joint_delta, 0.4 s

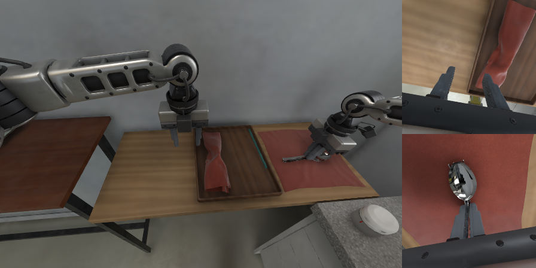R joints 101 77 -119 97 -84 69 -71, 401 -410 29, 1 11 -99, -100 1 -1, 5. L joints 91 17 -88 97 -89 92 80, 409 7 130, 0 0 -100, -1 -100 0, 50. Torso joints 479. Base. Head -5 45. Camera 121 -7 445, 70 -6 -71, -9 -100 0

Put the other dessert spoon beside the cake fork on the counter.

R497498499497499499499500 B500500500
